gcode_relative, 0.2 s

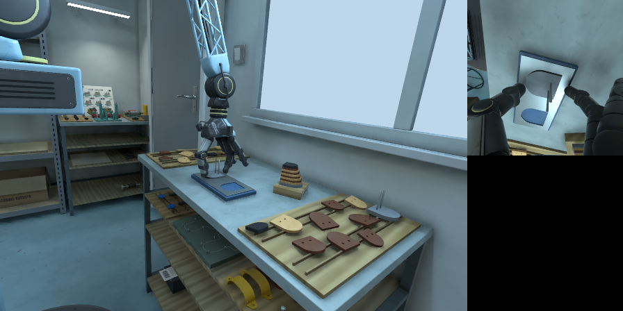R 565 54 43, -5 -9 -99, 98 20 -7, 76, tips 0 -50 175, 30 125 157, 0 49 178, -30 125 157. Base. Camera 134 -631 307, 57 78 -25, 81 -58 7

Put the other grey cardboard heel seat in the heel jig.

G91 G1 X-0.5 Y-0.2 Z14.5 A0.0 B0.0 C0.0 S66.6
M100 (thumb) 0.0 4.6 0.0
M100 (index) 0.0 -1.1 0.5
M100 (middle) 0.0 -5.6 -0.5
M100 (ring) 0.0 -3.1 2.6
